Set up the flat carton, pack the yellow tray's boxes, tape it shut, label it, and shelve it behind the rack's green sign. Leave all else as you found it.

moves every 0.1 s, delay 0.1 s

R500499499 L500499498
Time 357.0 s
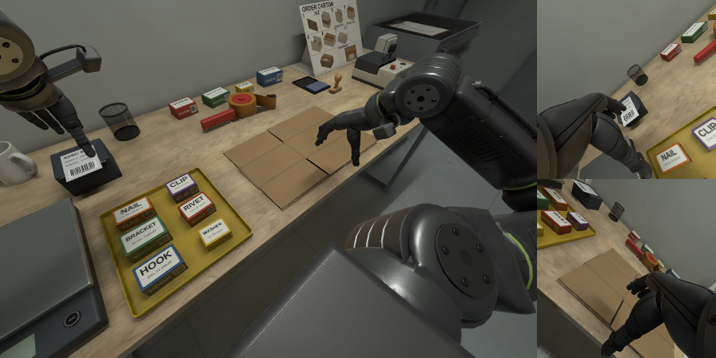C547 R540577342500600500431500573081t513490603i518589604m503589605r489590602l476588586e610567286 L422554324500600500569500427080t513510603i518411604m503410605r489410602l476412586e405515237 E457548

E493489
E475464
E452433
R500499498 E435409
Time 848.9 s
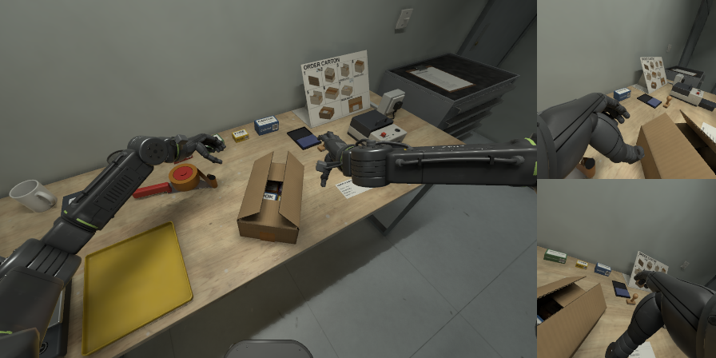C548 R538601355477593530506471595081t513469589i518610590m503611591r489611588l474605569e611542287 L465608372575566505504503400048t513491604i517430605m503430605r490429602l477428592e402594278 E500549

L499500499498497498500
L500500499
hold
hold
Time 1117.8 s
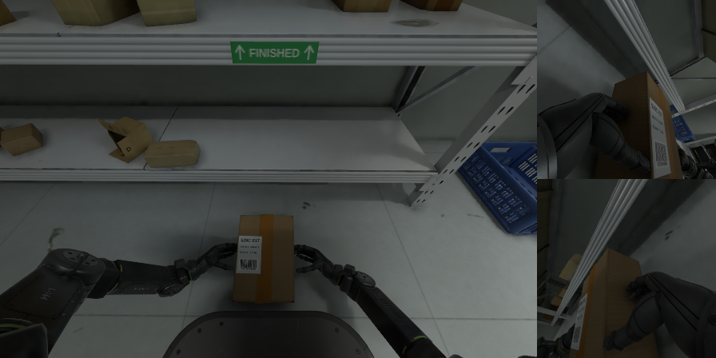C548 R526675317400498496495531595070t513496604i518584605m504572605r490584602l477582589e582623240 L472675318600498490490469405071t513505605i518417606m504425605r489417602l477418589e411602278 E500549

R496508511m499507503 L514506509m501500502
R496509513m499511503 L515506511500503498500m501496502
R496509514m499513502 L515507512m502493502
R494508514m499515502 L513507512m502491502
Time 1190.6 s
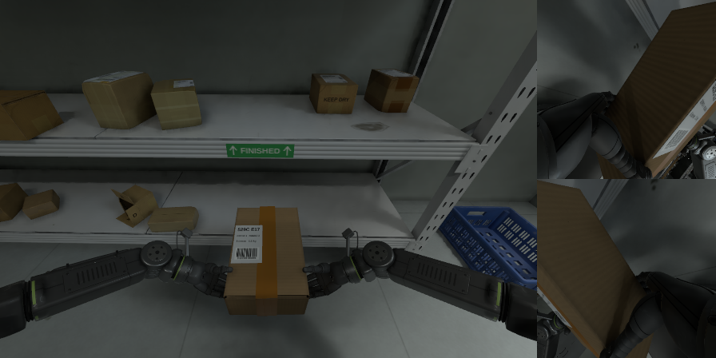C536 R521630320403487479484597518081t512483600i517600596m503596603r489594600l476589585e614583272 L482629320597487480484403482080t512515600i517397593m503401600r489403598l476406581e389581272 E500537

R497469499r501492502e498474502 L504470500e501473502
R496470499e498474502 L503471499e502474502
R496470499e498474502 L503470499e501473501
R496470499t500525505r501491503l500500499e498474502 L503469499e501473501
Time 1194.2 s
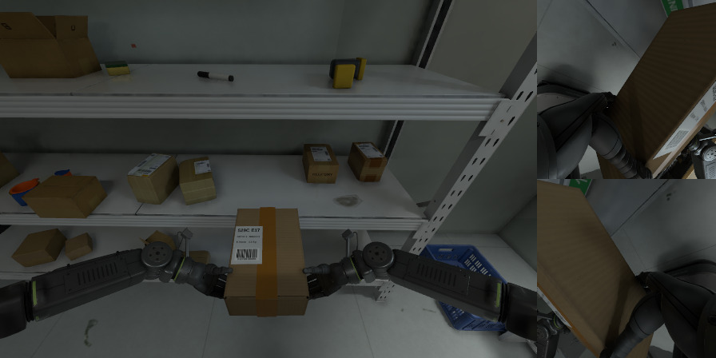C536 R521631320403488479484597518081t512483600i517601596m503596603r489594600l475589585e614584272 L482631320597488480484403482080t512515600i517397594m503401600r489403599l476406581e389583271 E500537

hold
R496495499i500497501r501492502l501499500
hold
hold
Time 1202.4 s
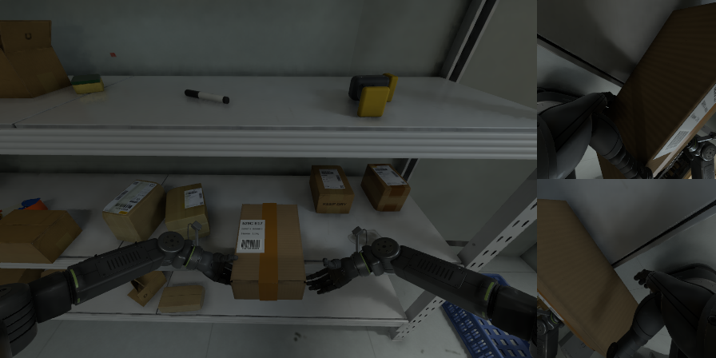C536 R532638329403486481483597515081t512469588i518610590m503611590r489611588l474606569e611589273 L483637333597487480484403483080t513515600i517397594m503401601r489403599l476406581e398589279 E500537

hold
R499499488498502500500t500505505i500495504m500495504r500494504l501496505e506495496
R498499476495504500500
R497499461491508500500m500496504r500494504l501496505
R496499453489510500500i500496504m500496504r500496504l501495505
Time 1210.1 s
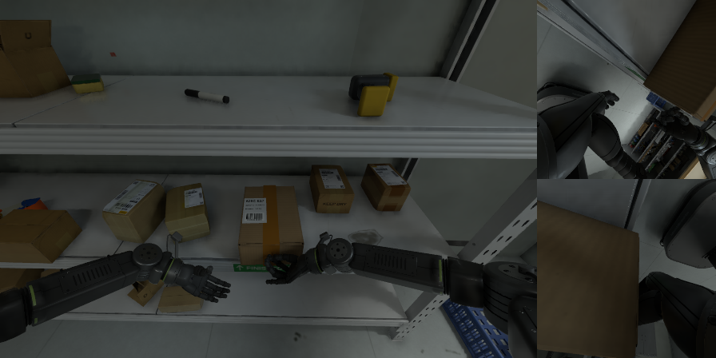C536 R503636340407491535480593470000t510541602i517538604m504543606r490542602l477588586e600585287 L472636320597486480483403485080t513531589i518390590m504389591r490389588l474394569e388585269 E500537

R501499518t506520489i499489494m500491495l500498501 L496499476
R501499516t506521488i499488494m500490495l500498501 L496499479
R502499513t506521487i499488493m500490494l499500500 L497499482
R501499510t506522487i498487493l500502499 L498499485
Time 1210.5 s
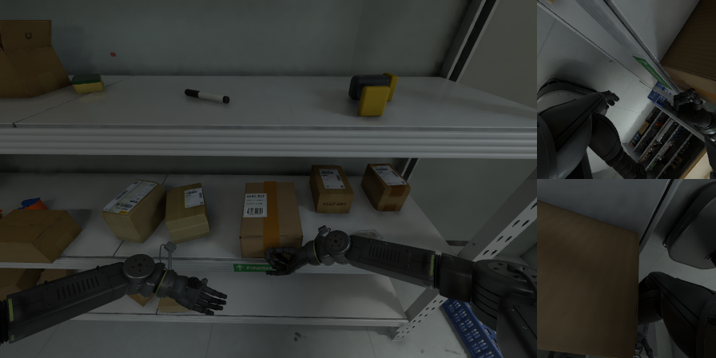C536 R503636345407491535480593470000t510542602i517538604m502543606r490542602l477585587e598586289 L471636313597486480483403485080t513531589i518390590m504389591r490389588l474394569e385583264 E500537

R500500507 L499499489
R500499505 L500500492
R500500503l500499500
Rt506518488l500499501
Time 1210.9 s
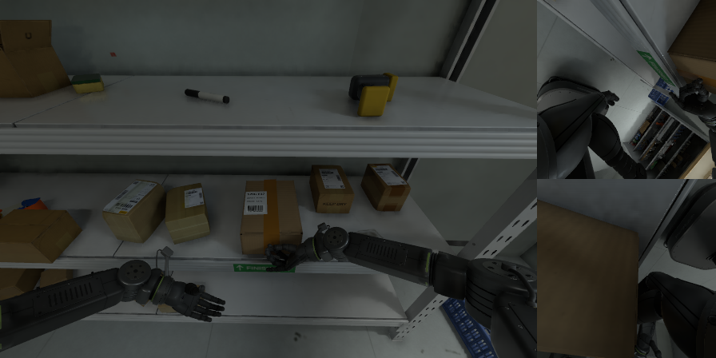C536 R503636347407491535480593470000t511545600i518537604m501542605r490542602l477587586e597587289 L470636310597486480483403485080t513531589i518390590m504389591r490389588l474394569e384583262 E500537

hold
Rl500502499
Rl500501500
hold
R500499501t505516490l500499501
R500499504l500498501
R500499507
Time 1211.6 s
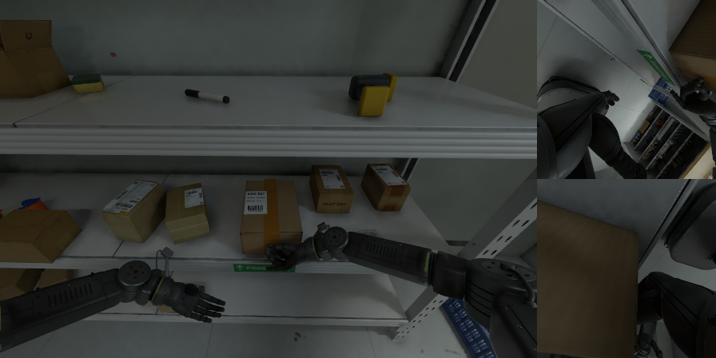C536 R503636348407491535480593470000t511546599i518537604m502541604r490542602l477587586e596587290 L470636310597486480483403485080t513531589i518390590m504389591r490389588l474394569e384583262 E500537

R500499509l500501500
R500499510 L500499499
R501499511
R501499510l500498501
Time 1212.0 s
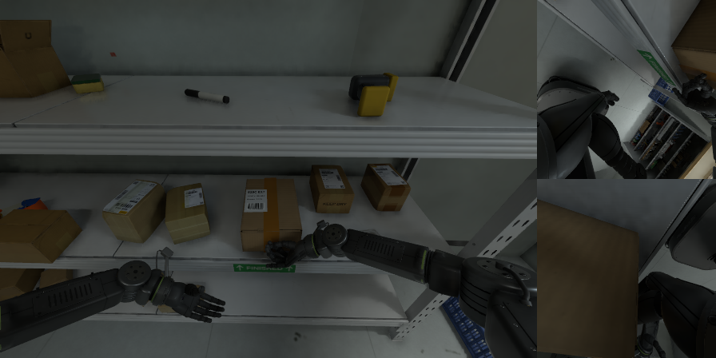C536 R503636351407491535480593470000t511546599i518537604m502541604r490542602l477586587e594587291 L470636310597486480483403485080t513531589i518390590m504389591r490389588l474394569e384582262 E500537

R500499507l500498501
Rl500498501
Rl499498501
Rl499498501
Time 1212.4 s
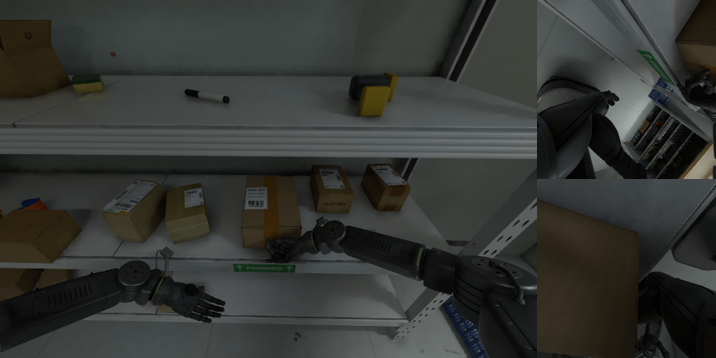C536 R503636353407491535480593470000t511546599i518537604m502541604r490542602l477582589e593588291 L470636310597486480483403485080t513531589i518390590m504389591r490389588l474394569e384582262 E500537

Rl500498501
Rl500498501
Rl500498501
hold
R500499496l500498501
R500499492l500498501
R500499484
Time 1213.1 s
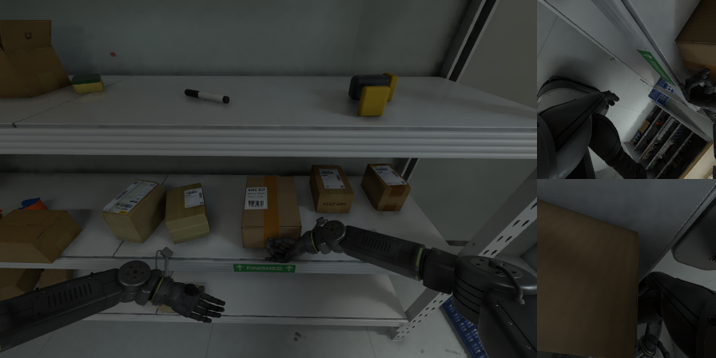C536 R503636353407491535480593470000t511546599i518537604m502541604r490542602l477578591e594587291 L470636310597486480483403485080t513531589i518390590m504389591r490389588l474394569e384582262 E500537

R500499477l500498501
R501498470502498501500
R504498465504496501500l500498501
R511497459507494500500e524495482
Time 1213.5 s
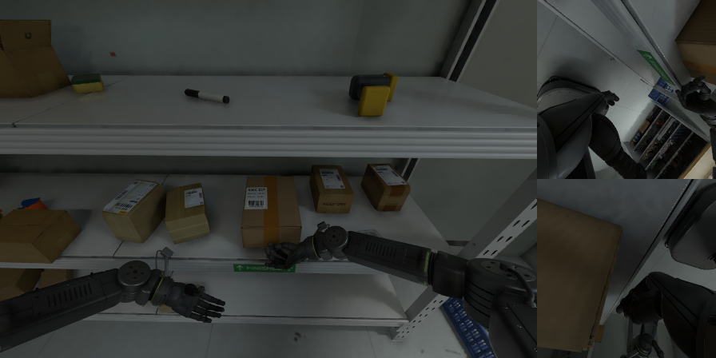C536 R503636345407490535480594471000t511546599i518537604m502541604r490542602l476576592e599587288 L470636310597486480483403485080t513531589i518390590m504389591r490389588l474394569e384582262 E500537

R517495455508493500500
R522495454510491500500l501499500
R523496457509491500500
R517498469507493500500
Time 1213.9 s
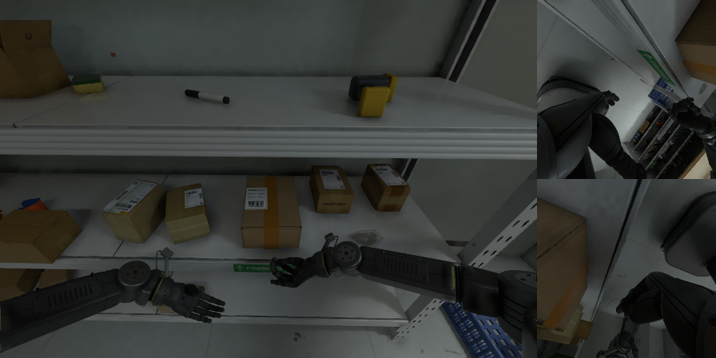C536 R508635331404488526482596478000t511546599i518537604m502541604r490542602l477574592e608585280 L470637310597486480483403485080t513531589i518390590m504389591r490389588l474394569e384583262 E500537

Rl500499500
R503499494
hold
Rl500499500
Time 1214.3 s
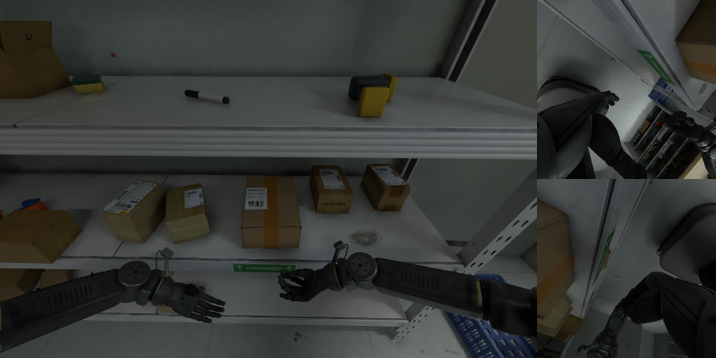C536 R512634325403487521483597482000t511546599i518537604m502541604r490542602l477573592e611585277 L470637310597486480483403485080t513531589i518390590m504389591r490389588l474394569e384583262 E500537

hold
R506499494503497500500t505509496i499496498m502499499r499505501l500503499
R516499484507493500500t502477507i501520504m500520503r497530503l499514494
R525499476511490500500t501436499i501547501m498548499r498558493l498527485
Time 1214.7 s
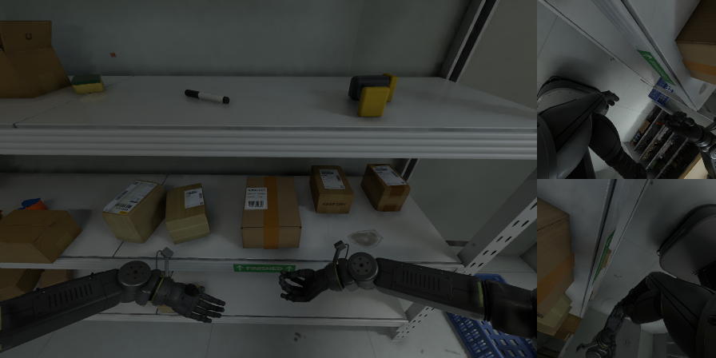C536 R513634323403487518484597484000t511546600i518540604m502544605r488549604l477576591e612585275 L470637310597486480483403485080t513531589i518390590m504389591r490389588l474394569e384583262 E500537

R531499472514488501500t501426492i503568488m499564489r498558487l497527482
R534500472514487501500t501441486i500557484m502551485r501540485l497518485
R536501472515487501500t501472485i498531484m503527486r503516491l500508491
R533501476513488500500i498511491m502510492r503508494l500504495
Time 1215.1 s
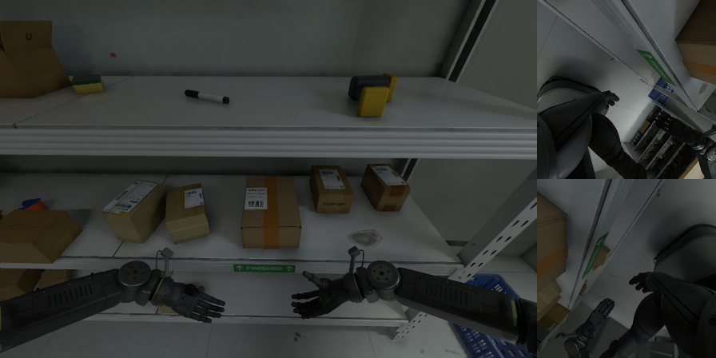C536 R524634314401484503484599497081t512473593i519606593m503607594r488607592l474602574e618584265 L470637310597486480483403485080t513531589i518390590m504389591r490389588l474394569e384583262 E500537

R528500481511490500500t501496496
R519500488507493500500t500498498
hold
R504500497
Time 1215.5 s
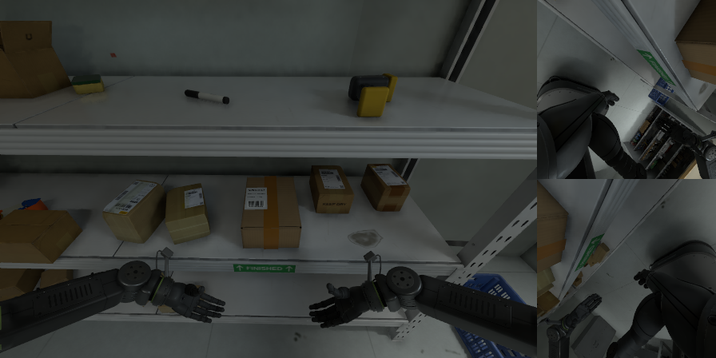C536 R531634309401485492484599506081t513469589i518610589m503610591r490611588l474604571e621582260 L470637310597486480483403485080t513531589i518390590m504389591r490389588l474394569e384583262 E500537

Rl500501498
hold
hold
hold
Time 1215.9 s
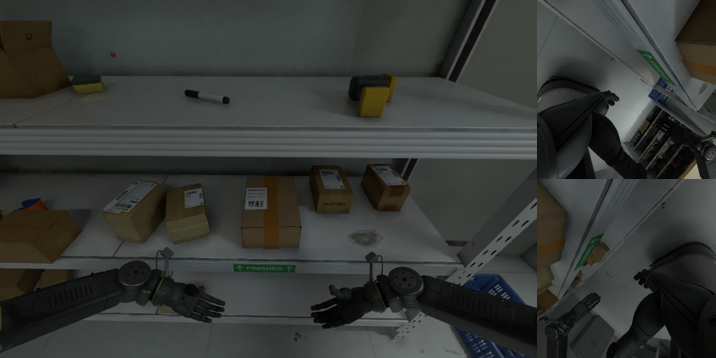C536 R532634309402485492484599506081t512469589i518610589m503610591r490611588l475604572e622582260 L470637310597486480483403485080t513531589i518390590m504389591r490389588l474394569e384583262 E500537

hold
hold
hold
hold
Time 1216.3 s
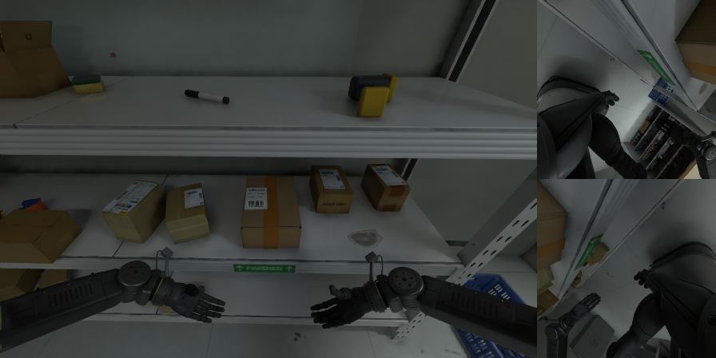C536 R532634309402485492484599506081t512469589i518610589m503610591r490611588l475604572e622582260 L470637310597486480483403485080t513531589i518390590m504389591r490389588l474394569e384583262 E500537

done
